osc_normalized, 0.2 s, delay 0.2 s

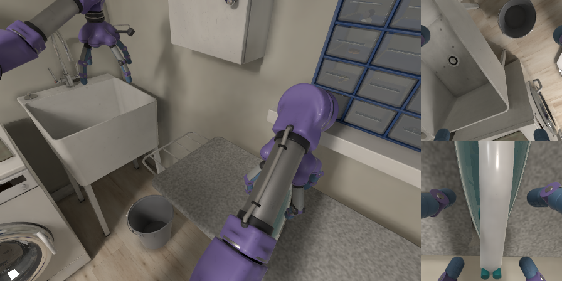R 680 -449 1002, 15 1 -99, 81 57 13, 127, tips 0 -73 179, 73 0 179, 0 73 179, -73 0 179. L 807 307 1142, 6 11 -99, -2 -99 -11, 195, tips 0 110 179, 110 0 179, 0 -110 179, -110 0 179. Camera 244 -458 1463, 70 36 -61, 48 -88 3

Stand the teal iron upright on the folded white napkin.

[-0.043, -0.180, 0.120, 0.047, -0.068, 0.011, -0.33, 0.000, 0.000, 0.000, 0.000, 0.000, 0.000, 0.000, 0.000, 0.000, 0.000, 0.000, 0.000, 0.000, 0.000, 0.000, 0.000, 0.000, 0.000, -1.00, 0.000, 0.000, 0.000, 0.000, 0.000, 0.000, 0.000, 0.000, 0.000, 0.000, 0.000, 0.000]
